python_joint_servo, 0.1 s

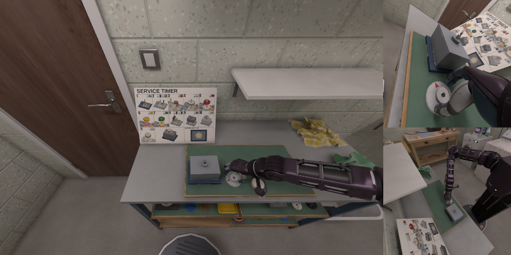R joints 91 52 -124 118 62 -24 16, 415 -101 29, 0 0 -100, 46 89 0, 49, tips 13 9 104, 20 70 105, 5 70 105, -8 34 56, -18 33 50. Torso joints 708. Base. Camera 131 17 572, 70 17 -70, 23 -97 0
arm.servo_j([1.581, 0.908, -2.170, 2.051, 1.080, -0.416, 0.279])
arm.gripper.move(0.049)
arm.move_thumb(0.013, 0.009, 0.104)
arm.move_index(0.020, 0.070, 0.105)
arm.move_middle(0.005, 0.070, 0.105)
arm.move_ring(-0.008, 0.034, 0.056)
arm.move_little(-0.018, 0.033, 0.050)
torso.move(0.708)
base.move(0.000, 0.000, 0.000)

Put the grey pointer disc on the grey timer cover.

arm.servo_j([1.578, 0.909, -2.170, 2.050, 1.077, -0.415, 0.280])
arm.gripper.move(0.040)
arm.move_thumb(0.012, 0.013, 0.104)
arm.move_index(0.020, 0.065, 0.105)
arm.move_middle(0.005, 0.065, 0.105)
